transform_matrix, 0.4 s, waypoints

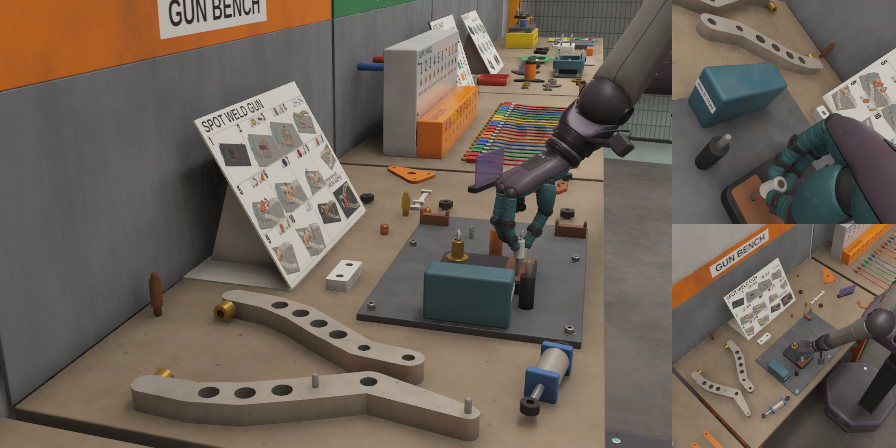R 284 386 90, 7 1 -100, 86 51 6, 6, tips 15 35 123, 24 56 125, 7 54 125, -10 43 56, -22 42 51. Base. Camera 191 1502 487, 31 -90 -32, -95 -32 -1
matrix: -0.506 0.860 0.068 0.284 0.862 0.507 0.009 0.386 -0.027 0.064 -0.998 0.090; gripper: 0.006; thumb: 0.015 0.035 0.123; index: 0.024 0.056 0.125; middle: 0.007 0.054 0.125; ring: -0.010 0.043 0.056; little: -0.022 0.042 0.051
base: 0.000 0.000 0.000

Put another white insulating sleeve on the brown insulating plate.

matrix: -0.506 0.860 0.067 0.285 0.862 0.506 0.008 0.386 -0.027 0.062 -0.998 0.062; gripper: 0.000; thumb: 0.015 0.050 0.118; index: 0.022 0.049 0.123; middle: 0.006 0.047 0.122; little: -0.021 0.041 0.052
